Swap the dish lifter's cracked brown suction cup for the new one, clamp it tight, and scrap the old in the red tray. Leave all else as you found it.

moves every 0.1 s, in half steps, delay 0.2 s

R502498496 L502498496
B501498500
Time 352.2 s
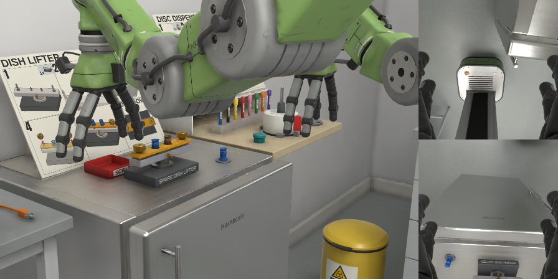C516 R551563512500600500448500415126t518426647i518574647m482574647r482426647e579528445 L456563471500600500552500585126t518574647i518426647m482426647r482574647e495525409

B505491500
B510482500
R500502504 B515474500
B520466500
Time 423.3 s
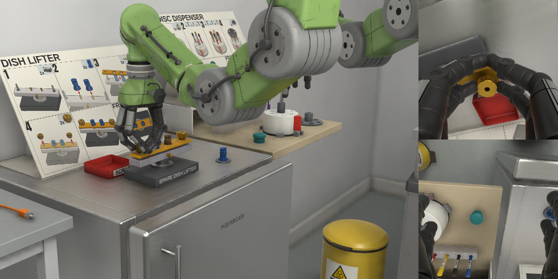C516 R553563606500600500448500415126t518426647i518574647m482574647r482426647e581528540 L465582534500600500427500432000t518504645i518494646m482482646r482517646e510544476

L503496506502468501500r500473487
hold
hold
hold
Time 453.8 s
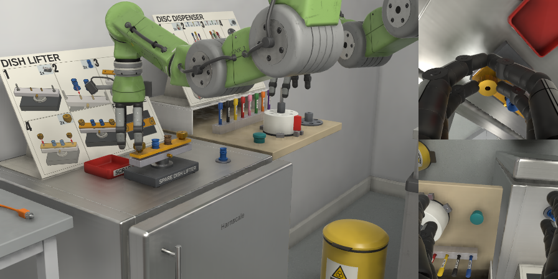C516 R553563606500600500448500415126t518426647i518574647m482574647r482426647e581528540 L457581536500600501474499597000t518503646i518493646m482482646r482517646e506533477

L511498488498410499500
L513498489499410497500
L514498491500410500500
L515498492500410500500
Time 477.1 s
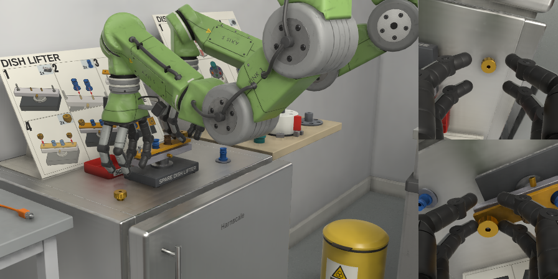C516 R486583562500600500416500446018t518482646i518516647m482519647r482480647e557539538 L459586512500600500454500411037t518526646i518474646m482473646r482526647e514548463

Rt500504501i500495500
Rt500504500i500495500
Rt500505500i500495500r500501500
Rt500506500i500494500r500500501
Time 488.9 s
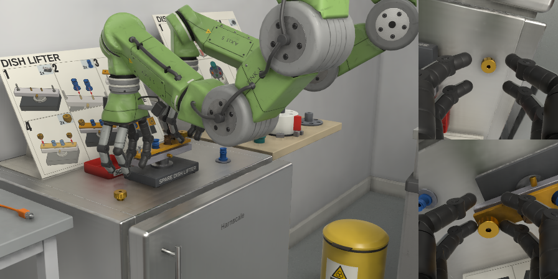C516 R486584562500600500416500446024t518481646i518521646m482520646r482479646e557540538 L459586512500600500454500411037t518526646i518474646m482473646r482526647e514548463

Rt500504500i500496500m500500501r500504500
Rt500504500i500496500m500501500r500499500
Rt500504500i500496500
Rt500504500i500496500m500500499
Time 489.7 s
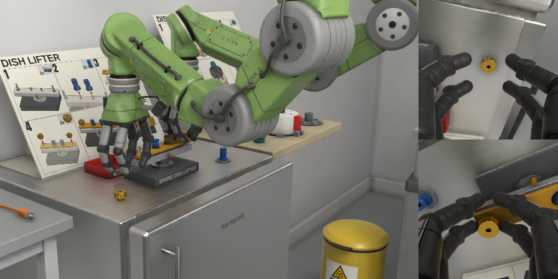C516 R486584562500600500416500446005t518491646i518512646m482520647r482480647e557540538 L459586512500600500454500411037t518526646i518474646m482473646r482526647e514548463

Rt500504500i500495500
Ri500495500
Rt500502499i500497499m500497499r500503499
Rt500508496i500488494m500487496r500513496
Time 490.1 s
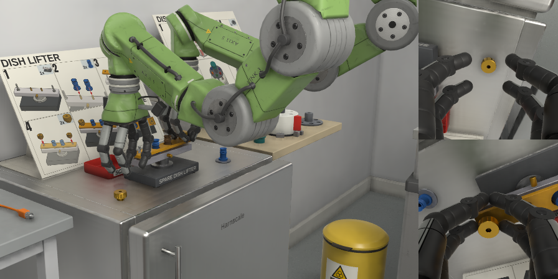C516 R486584562500600500416500446000t518494647i518507647m482519646r482480646e557540538 L459586512500600500454500411037t518526646i518474646m482473646r482526647e514548463

Rt500514493i500480489m500478492r500522492
Rt500518490i500475485m500473488r500526488
Rr500525489
Rr500525489
Rt500516491
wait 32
R503498499502486501500
R505496503502464501500
R509496505500440500500
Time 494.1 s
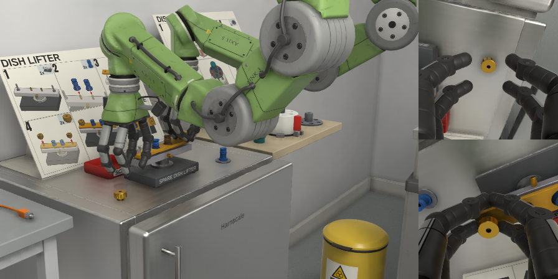C516 R486584563500600500418500443000t518496646i518506646m482517646r482482646e557540538 L459586512500600500454500411037t518526646i518474646m482473646r482526647e514548463

R510496507500420500500
R508496511500412500500
R507496513500410500500
R504496514502408501500
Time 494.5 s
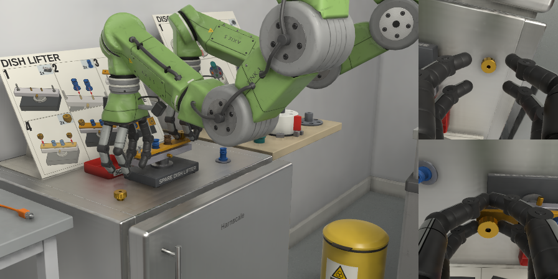C516 R487584564500600500460500408000t518496646i518506646m482517646r482482646e558537538 L459586512500600500454500411037t518526646i518474646m482473646r482526647e514548463

R501496514502408501500
R500494513500410500500
R498496512500410500500
R496496512502408501500
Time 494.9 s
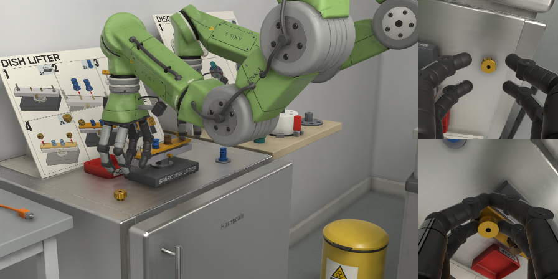C516 R488584567500600500527500404000t518496646i518506646m482517646r482482646e558534539 L459586512500600500454500411037t518526646i518474646m482473646r482526647e514548463

R494496511501408503500
R491496509499410502500
R489494508500410500500
R488494505502408501500
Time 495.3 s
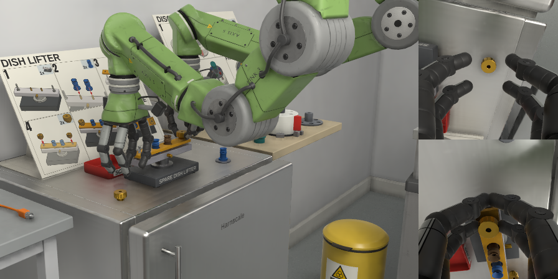C516 R486584570500600500582500443000t518496646i518506646m482517646r482482646e557531540 L459586512500600500454500411037t518526646i518474646m482473646r482526647e514548463

R486492501502408501500
R488492498499410502500
R488492496499410502500
R488492496499410502500
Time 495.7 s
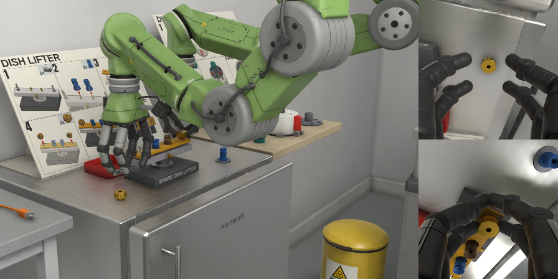C516 R483583570500600500600500508000t518496646i518506646m482517646r482482646e554528541 L459586512500600500454500411037t518526646i518474646m482473646r482526647e514548463

R489492492500410500500
R490492490500408500500
R492492489499408502500
R495494488499418502500
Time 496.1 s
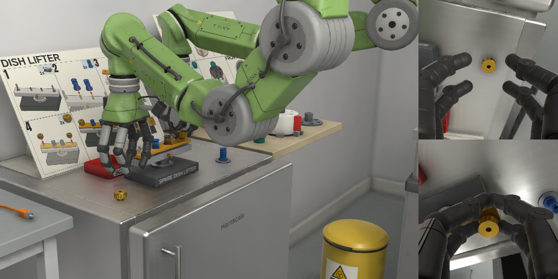C516 R480583569500600500572500569000t518496646i518506646m482517646r482482646e552525541 L459586512500600500454500411037t518526646i518474646m482473646r482526647e514548463

R497494489500434500500
R499494493500458500500
R500494496500482500500
hold
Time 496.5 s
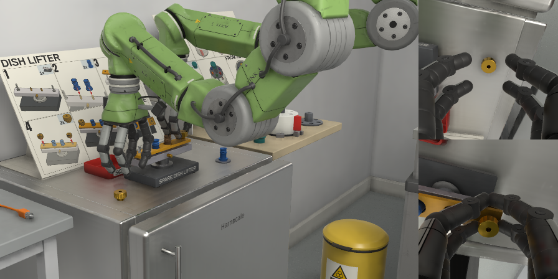C516 R479583567499600500531500595000t518496646i518506646m482517646r482482646e552523541 L459586512500600500454500411037t518526646i518474646m482473646r482526647e514548463

hold
hold
R501498498500500500500
hold
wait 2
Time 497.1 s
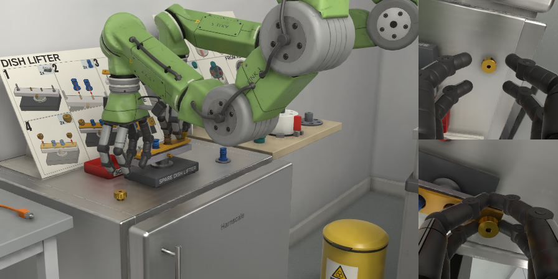C516 R479583567499600500529500596000t518496646i518506646m482517646r482482646e552523541 L459586512500600500454500411037t518526646i518474646m482473646r482526647e514548463

R501498498
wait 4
Rt500511494i500481490m500479491r500521491
Rt500497498i500498496m500491496r500509496
Rt500483501i500514500m500504500r500497500
Rt500481501i500518501m500507500r500493500
Rm500507500r500493500
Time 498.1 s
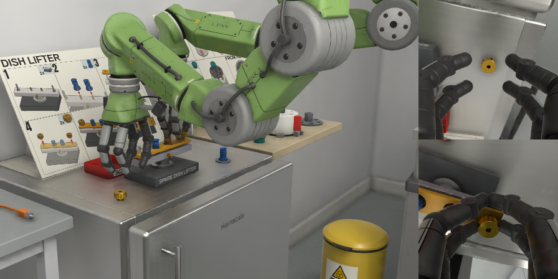C516 R479583567499600500529500596000t518491645i518507644m482519646r482482646e552523541 L459586512500600500454500411037t518526646i518474646m482473646r482526647e514548463

hold
Rm500502500r500498500
Rm500499500
Rm500499500r500501500
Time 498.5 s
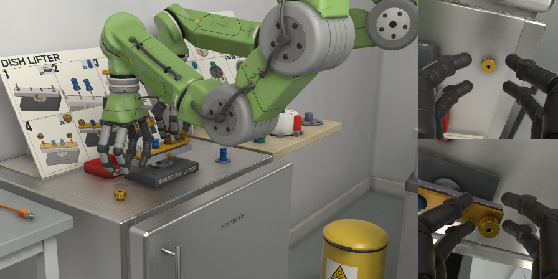C516 R479583567499600500529500596032t518476647i518524646m482525646r482475646e552523541 L459586512500600500454500411037t518526646i518474646m482473646r482526647e514548463

R503500499
R504498502500520500500
R505494507500548500500
R509494512500576500500
R513496514500598500500
R515500510500608500500
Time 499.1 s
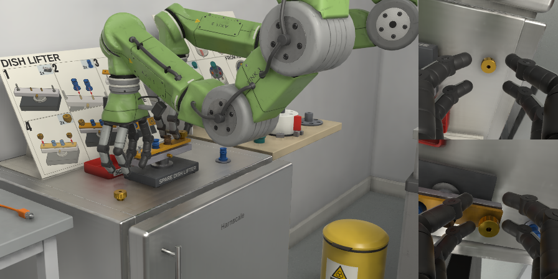C516 R479583568500600500552500586032t518476647i518524646m482524646r482476646e552524541 L459586512500600500454500411037t518526646i518474646m482473646r482526647e514548463

R517500507500610500500
R517500502500610500500
R519502499500610500500
R518502496500610500500
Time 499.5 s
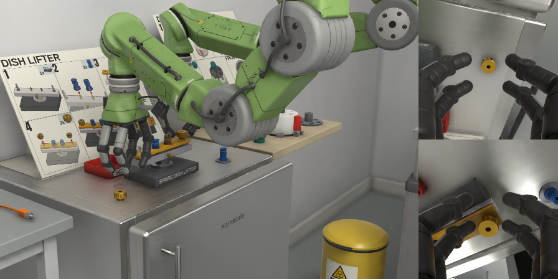C516 R482583571500600500598500522032t518476647i518524646m482524646r482476646e554528541 L459586512500600500454500411037t518526646i518474646m482473646r482526647e514548463

R517500493500612500500
R515500490500612500500
R512500486500610500500
R510500485498610499500
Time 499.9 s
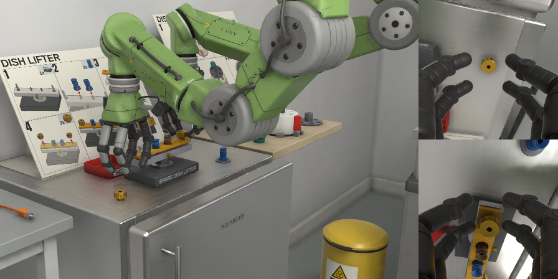C516 R486583570500600500582501442032t518476647i518524646m482524646r482476646e557533540 L459586512500600500454500411037t518526646i518474646m482473646r482526647e514548463

R509500484498610499500
R505498482500612500500
R503498481500610500500e501510494
R499498481500610500500
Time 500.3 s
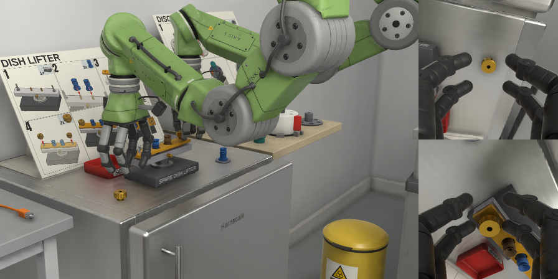C516 R488583567500600500512500401032t518476647i518524646m482524646r482476646e558537539 L459586512500600500454500411037t518526646i518474646m482473646r482526647e514548463

R495498484500610500500
R493498487500598500500
R493498492499580502500
R494498494499550502500
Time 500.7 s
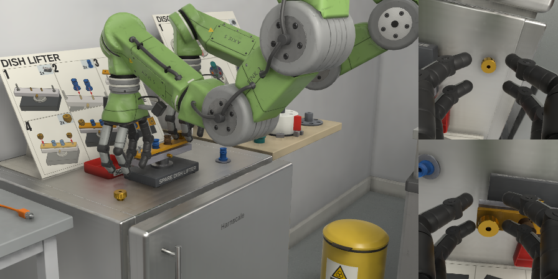C516 R487583564500600501436501423032t518476647i518524646m482524646r482476646e557540538 L459586512500600500454500411037t518526646i518474646m482473646r482526647e514548463

hold
hold
Rt500501500i500499500
R503498499500500500500t500505500i500495500m500496500r500504500
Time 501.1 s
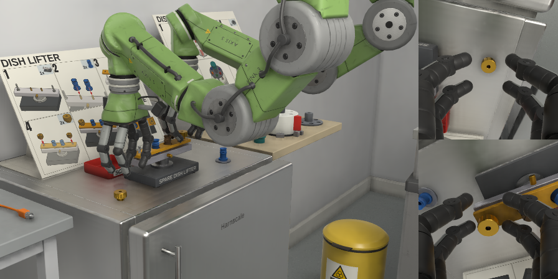C516 R486583563500600500416500446032t518476647i518524646m482524646r482476646e556541538 L459586512500600500454500411037t518526646i518474646m482473646r482526647e514548463

hold
Rt500505500i500495500m500496500r500504500
Rt500505500i500495500m500496500r500504500
Rt500505500i500495500m500496500r500504500
Rt500505500i500495500m500496500r500504500
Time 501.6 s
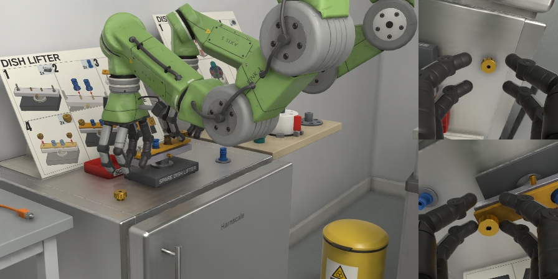C516 R486583563500600500416500446021t518482647i518519646m482520646r482480646e556541538 L459586512500600500454500411037t518526646i518474646m482473646r482526647e514548463

Rt500505500i500495500m500501500r500499500
Rt500505500i500495500m500501500
Rt500505500i500495500
Rt500505500i500495500
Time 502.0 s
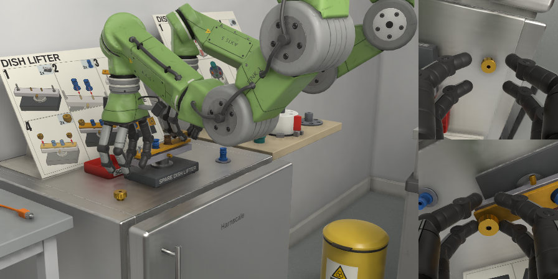C516 R486583563500600500416500446009t518488647i518513647m482520647r482480647e556541538 L459586512500600500454500411037t518526646i518474646m482473646r482526647e514548463

Rt500505500i500495500
Rt500504500i500495500
Rt500502499i500496499m500495499r500504499
Rt500501500i500498500m500499500r500501500
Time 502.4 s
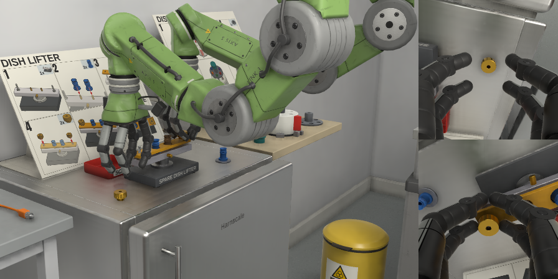C516 R486583563500600500416500446000t518494647i518508647m482520647r482480646e556541538 L459586512500600500454500411037t518526646i518474646m482473646r482526647e514548463

Rt500502500i500497499m500495500r500505500
Rt500506497i500491496m500492497r500507498
Rt500513493i500481490m500482492r500517493
Rt500518489i500473484m500474487r500525488
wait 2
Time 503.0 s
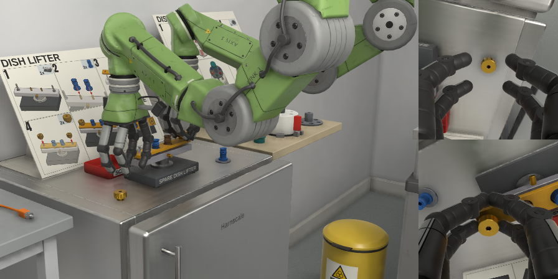C516 R486583563500600500416500446000t518496646i518506646m482517646r482482646e556541538 L459586512500600500454500411037t518526646i518474646m482473646r482526647e514548463

Rm500475489r500524489
hold
R504498500500484500500
R508498502500460500500
R509498505500438500500
R510496507500420500500
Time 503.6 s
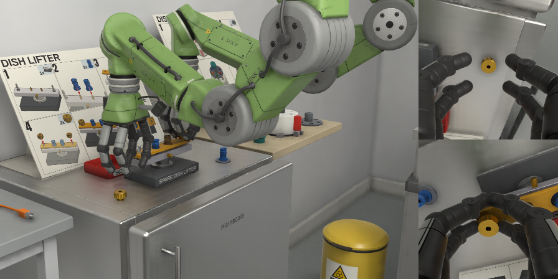C516 R486583563500600500424500435000t518496646i518506646m482517646r482482646e557540538 L459586512500600500454500411037t518526646i518474646m482473646r482526647e514548463

R509496509500412500500
R508498511502410501500
R505498512502408501500
R504496514500408500500
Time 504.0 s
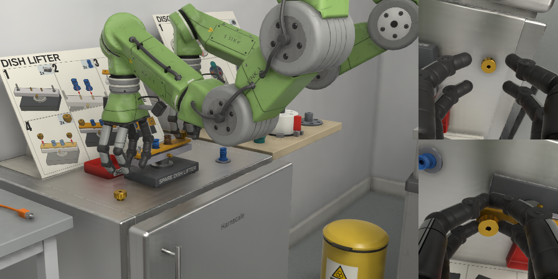C516 R488583565500600500477500403000t518496646i518506646m482517646r482482646e558538539 L459586512500600500454500411037t518526646i518474646m482473646r482526647e514548463

R501496514500410500500
R499496515502410501500
R497496514502408501500
R494496511502408501500
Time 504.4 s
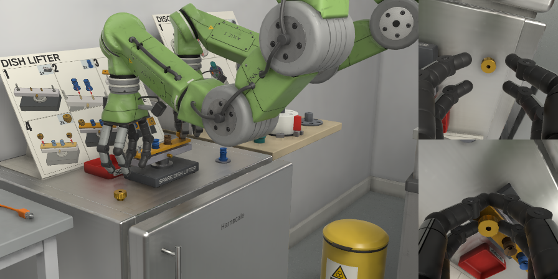C516 R487583568500600500545500410000t518496646i518506646m482518646r482483646e558535540 L459586512500600500454500411037t518526646i518474646m482473646r482526647e514548463

R493496510500410500500e490476506 Le499502502
R491494509500410500500
R490494506501408503500
R489494503501408503500
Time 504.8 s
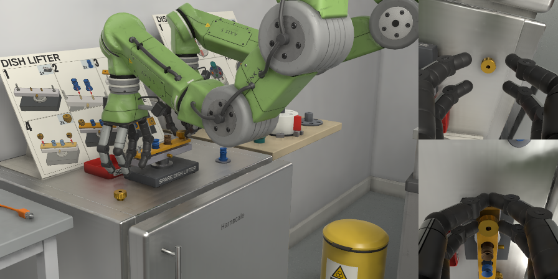C516 R485583570501600500591499459000t518496646i518506646m482517646r482482646e556530541 L459586512500600500454500411037t518526646i518474646m482473646r482526647e514548463

R488494501502410501500
R488494498500410500500
R488494496499408502500
R489494494499408502500
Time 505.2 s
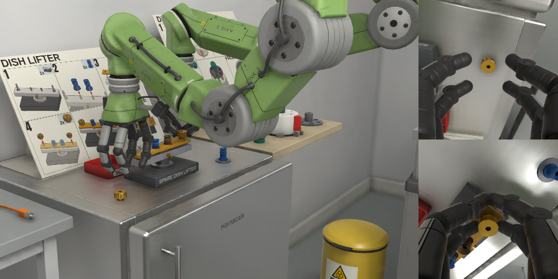C516 R482583570500600500597500526000t518496646i518506646m482517646r482482646e554527541 L459586512500600500454500411037t518526646i518474646m482473646r482526647e514548463

R491494491500408500500
R492494489502410501500
R494492490499420502500
R498492492499436502500
